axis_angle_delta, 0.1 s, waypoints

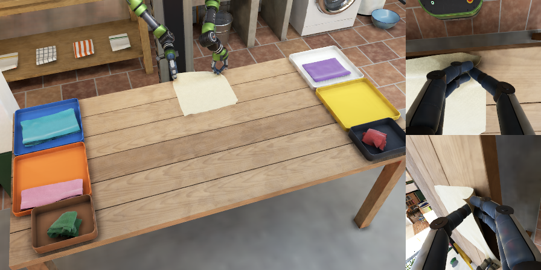R 404 -120 38, 71 0 -70, -69 17 -70, 0, tips 0 -6 146, 12 3 147, -12 6 148. L 425 138 26, -2 0 -100, 17 99 0, 0, tips 0 2 145, 12 -9 147, -12 -11 146. Base. Camera 2047 -470 1393, -64 20 -74, 30 95 0

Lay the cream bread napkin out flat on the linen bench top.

right position: -0.1 0.1 -0.4; rotation: -0.30 0.85 0.44 0.1; thumb: 0.0 1.2 -0.5; index: 0.0 -0.9 -0.4; middle: 0.0 -1.0 -0.5
left position: 0.1 0.1 -0.5; rotation: 0.06 -0.89 0.45 0.1; gripper: 0.1; thumb: 0.0 -0.7 -0.3; index: 0.0 0.7 -0.2; middle: 0.0 0.3 -0.1
base: 0.0 0.0 0.0
